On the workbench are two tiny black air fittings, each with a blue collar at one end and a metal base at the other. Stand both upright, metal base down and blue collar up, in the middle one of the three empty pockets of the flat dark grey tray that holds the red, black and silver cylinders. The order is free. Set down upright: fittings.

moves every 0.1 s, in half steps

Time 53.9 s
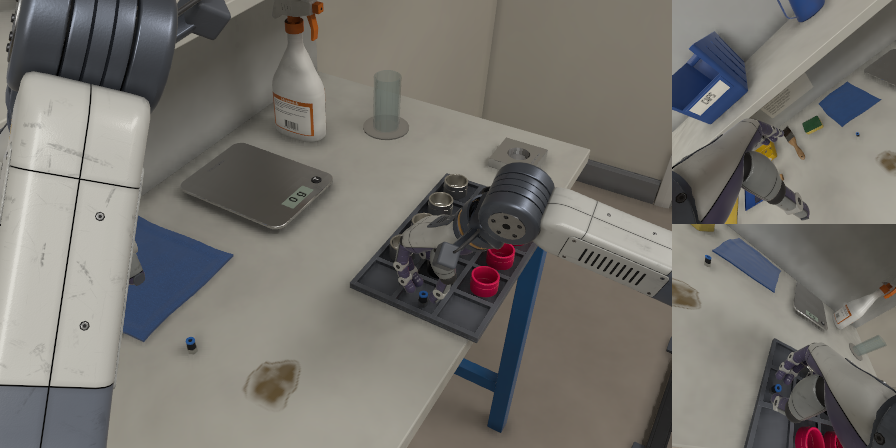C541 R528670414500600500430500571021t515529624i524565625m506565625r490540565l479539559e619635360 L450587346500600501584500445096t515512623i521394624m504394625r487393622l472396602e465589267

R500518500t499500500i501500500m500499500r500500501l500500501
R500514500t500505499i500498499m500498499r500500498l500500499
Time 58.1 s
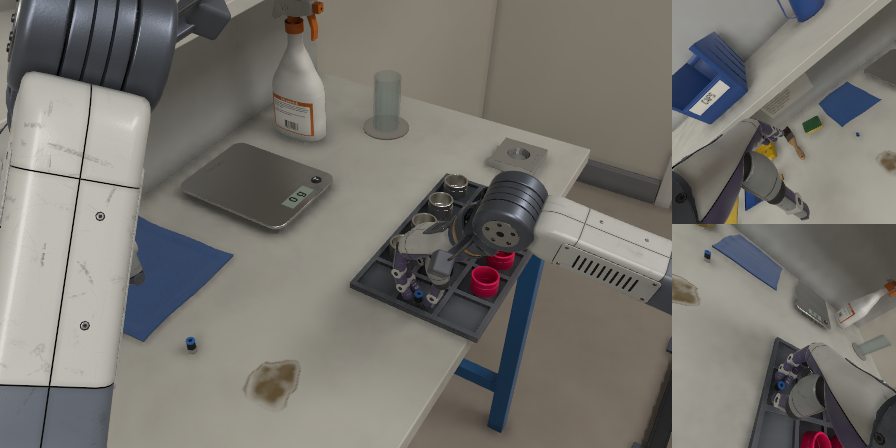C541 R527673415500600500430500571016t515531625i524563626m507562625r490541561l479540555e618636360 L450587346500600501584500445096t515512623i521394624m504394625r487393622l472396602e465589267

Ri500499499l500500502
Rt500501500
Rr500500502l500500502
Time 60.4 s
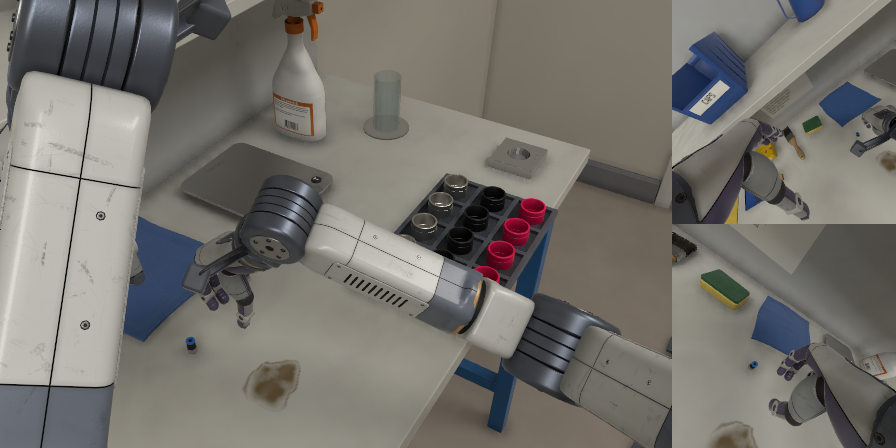C541 R461662398500600500429501571035t515522625i524572625m507572625r490540566l479539560e555642364 L450587346500600500584500445096t515512623i521394624m504394625r487393622l472396602e465589267

R427516480
R453520488
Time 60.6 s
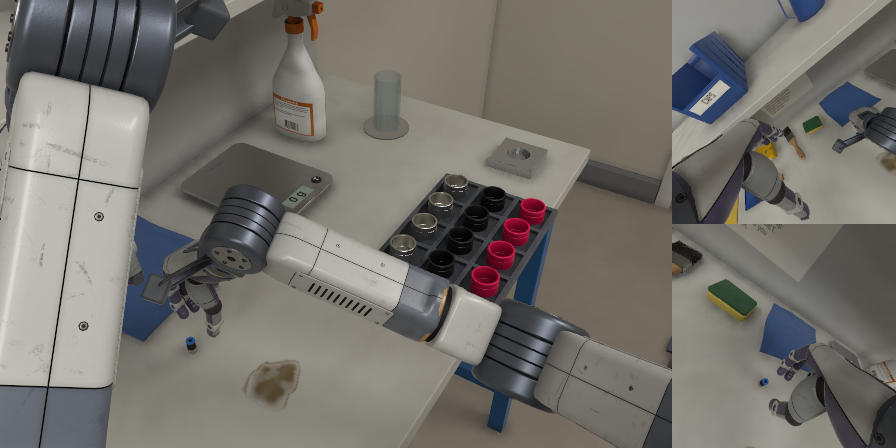C541 R453663396500600500429500571035t515522625i524572625m507572625r490540566l479539560e547642361 L450587345500600500584500446096t515512623i521394624m504394625r487393622l472396602e465589267

R475518493
R487514497
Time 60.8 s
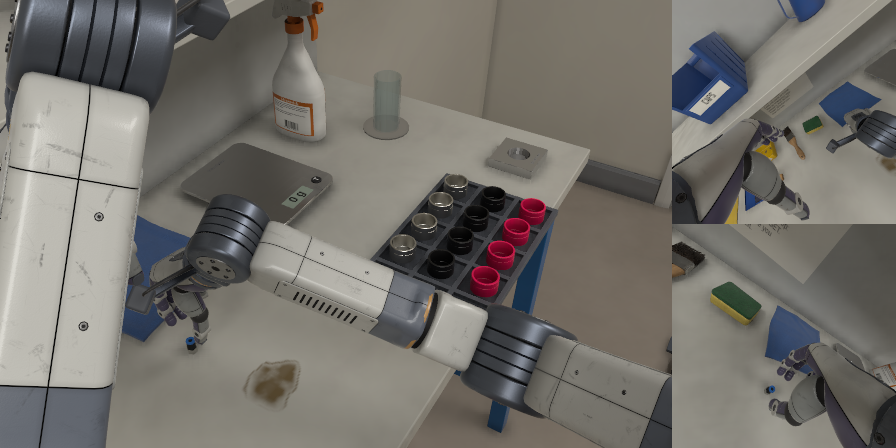C541 R450665395500600500430500571035t515522625i524572625m507572625r490540566l479539560e545642360 L450587346500600500584500445096t515512623i521394624m504394625r487393622l472396602e465589267

R496512499
hold
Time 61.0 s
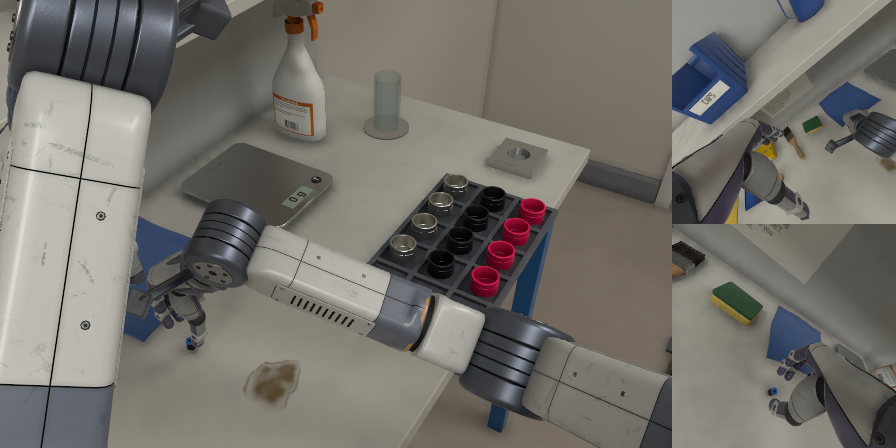C541 R449666395500600500430500571035t515522625i524572625m507572625r490540566l479539560e544642360 L450587346500600500584500445096t515512623i521394624m504394625r487393622l472396602e465589267

R500504500
hold
hold
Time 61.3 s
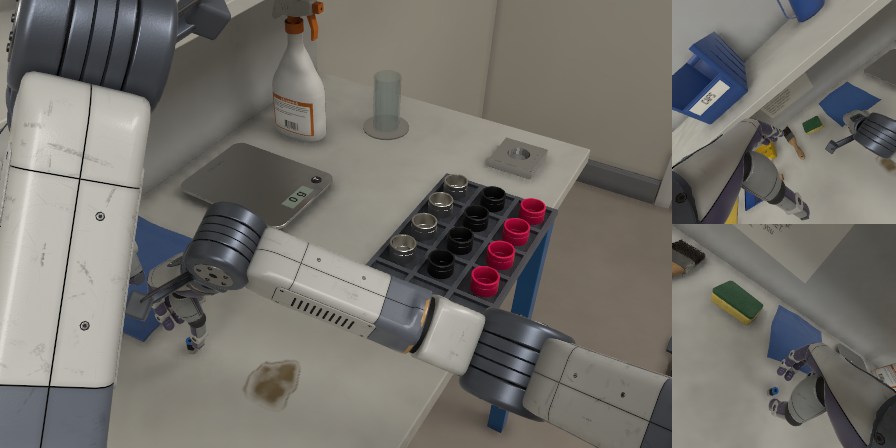C541 R449667395500600500430500571035t515522625i524572625m507572625r490540566l479539560e545642359 L450587346500600501584500445096t515512623i521394624m504394625r487393622l472396602e465589267

R502510501t500507500i500495500m500495500
R505522504
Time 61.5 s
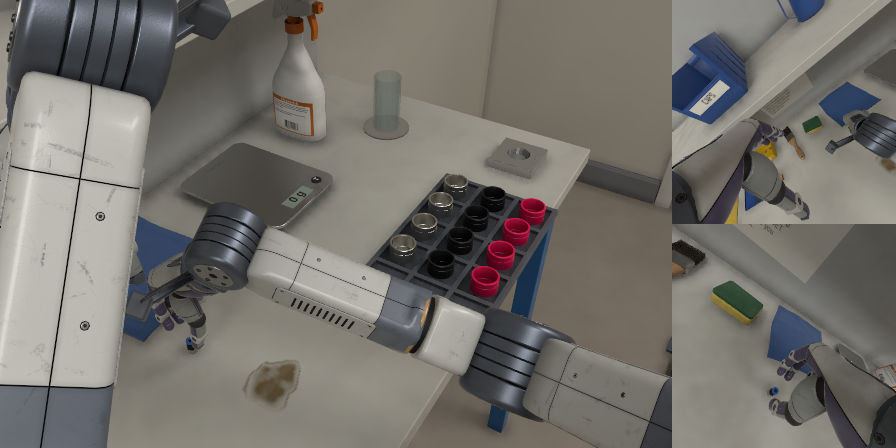C541 R449667395500600500430500571033t515523625i524571625m507571625r490540566l479539560e545642359 L450587346500600501584500445096t515512623i521394624m504394625r487393622l472396602e465589267

R505530504i500495500m500495500
R502528501t500503499i500499500m500499500
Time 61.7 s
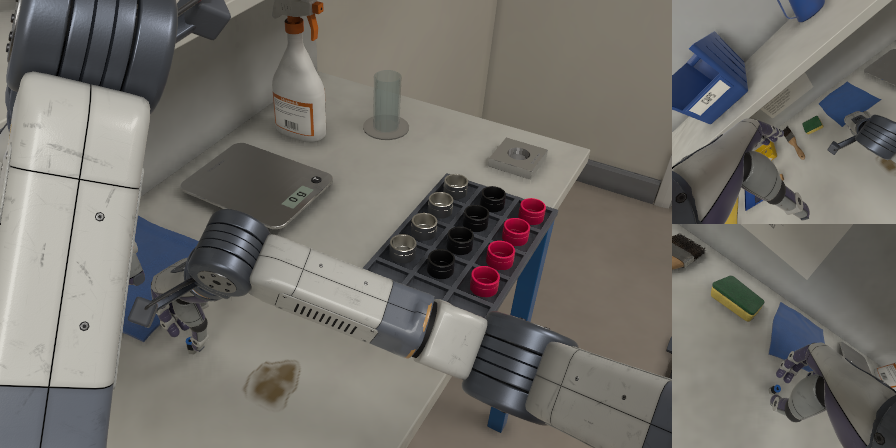C541 R450670396500600500430500571024t515528625i524567625m507567625r490540566l479539560e546644359 L450587346500600501584500445096t515512623i521394624m504394625r487393622l472396602e465589267

R498520499t500507498i500497499m500497499r500500498l500500498
R498514499t500502500i500499500m500499500r499500500l500500499
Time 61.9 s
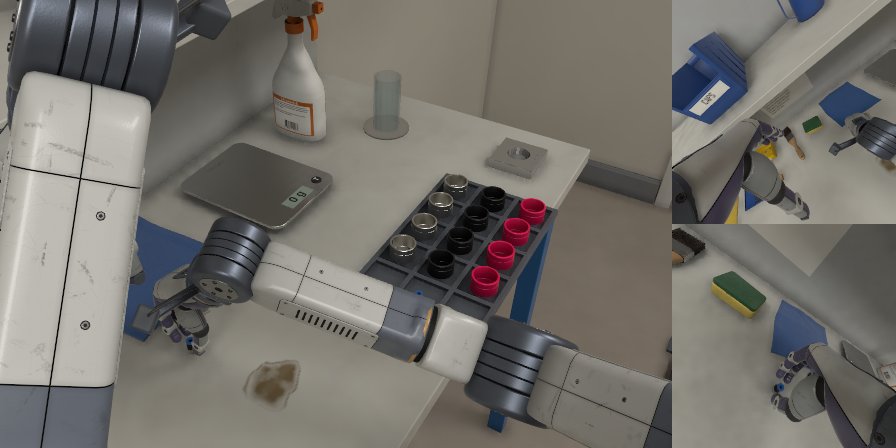C541 R450673396500600500430500571021t515530624i524566625m507566625r490540566l479539559e546644359 L450587346500600500584500445096t515512623i521394624m504394625r487393622l472396602e465589267

R500510500t500504499i500497499m500497499r500500498l500500498
Rt500504499m500497499r500500497l500500497
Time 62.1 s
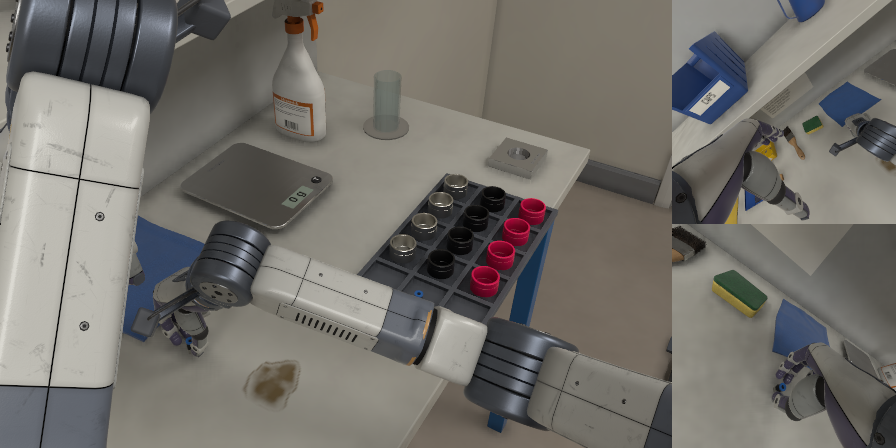C541 R450674396500600500430500571018t515532624i524565625m507565625r490540565l479539559e546645358 L450587346500600501584500445096t515512623i521394624m504394625r487393622l472396602e465589267

Rt500497500i500500501m500500501r500500501l500500501
Rt499500501i500498501m500497501
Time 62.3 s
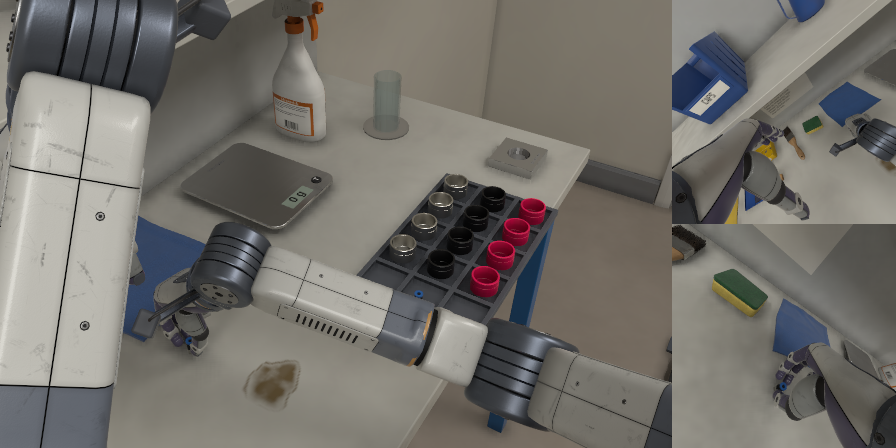C541 R450674396500600500430500571015t515534623i524564625m507563625r490540564l479539557e546645358 L450587346500600501584500445096t515512623i521394624m504394625r487393622l472396602e465589267

Ri500497501m500496501
Ri500494500m500495500
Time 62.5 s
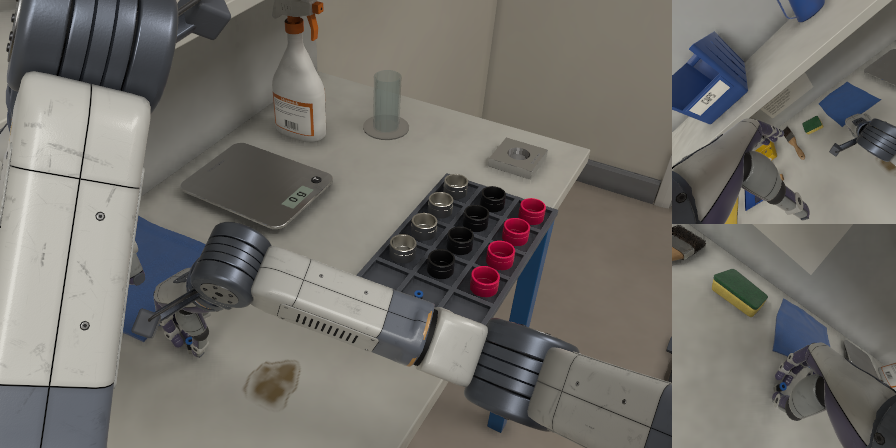C541 R450674396500600500430500571014t515533624i524563626m507561626r490540566l478539559e546645358 L450587346500600501584500445096t515512623i521394624m504394625r487393622l472396602e465589267

Rt500504500i500494500m500494500
Rt500504500i500494500m500494500
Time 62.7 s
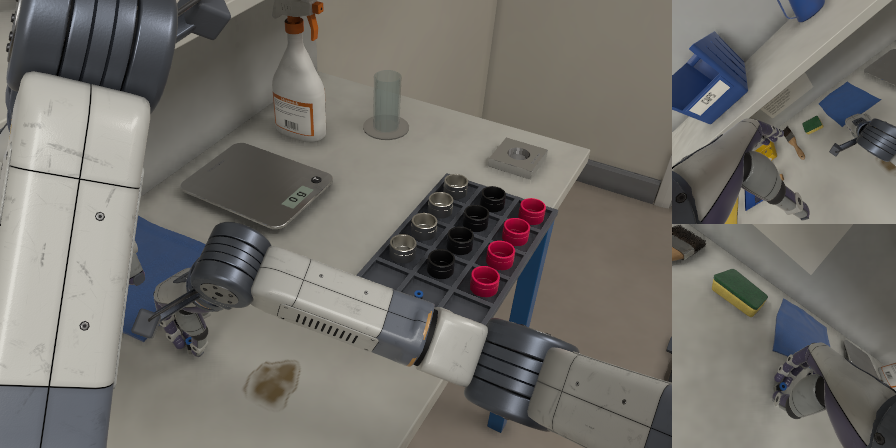C541 R450674396500600500430500571009t515534624i524559626m507558626r490540566l478539559e546645358 L450587346500600501584500445096t515512623i521394624m504394625r487393622l472396602e465589267

Rt500504500i500494500m500494500
Rt500499500i500494499m500500499
